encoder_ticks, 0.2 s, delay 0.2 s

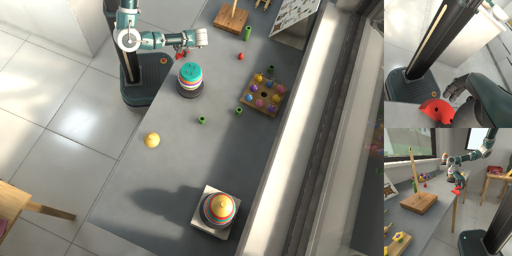R joints -19 36 -5 101 66 -94 -117, 218 -243 817, -1 1 -100, -58 81 1, 44, tips 15 17 125, 24 76 126, 6 76 125, -10 40 66, -21 39 59. Torso joints 866. Base. Camera 125 -1168 2061, 8 37 -93, 99 -11 4
1826,2461,1992,3199,2803,979,713,44,15,17,125,24,76,126,6,76,125,-10,40,66,-21,39,59,866,0,0,2048

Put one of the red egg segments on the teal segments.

1819,2457,1988,3209,2798,984,720,44,15,17,125,24,76,126,6,76,125,-10,40,65,-21,39,59,866,0,0,2048
